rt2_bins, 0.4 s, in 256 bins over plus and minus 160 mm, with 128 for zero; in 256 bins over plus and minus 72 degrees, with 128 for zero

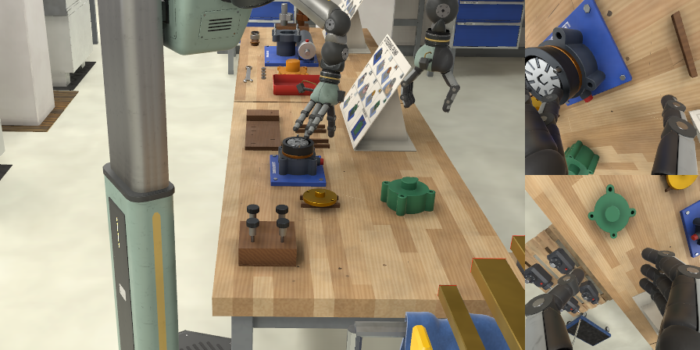R 551 -293 257, -4 1 -100, -56 83 3, 75, tips 0 -47 145, 23 45 146, 0 45 147, -23 45 147. L 449 22 90, -25 -11 -96, 87 42 -27, 126, tips 0 76 145, 23 -103 129, 0 -74 147, -23 -102 129. Base. Camera -657 -1524 806, 47 78 -41, 86 -51 1

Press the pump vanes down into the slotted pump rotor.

0 128 128 128 128 128 128 105 128 128 128 128 128 128 128 128 128 128 128 128 127 128 126 128 128 128 0 128 128 128 128 128 128 128 128 128 128 128 128 128 128 128
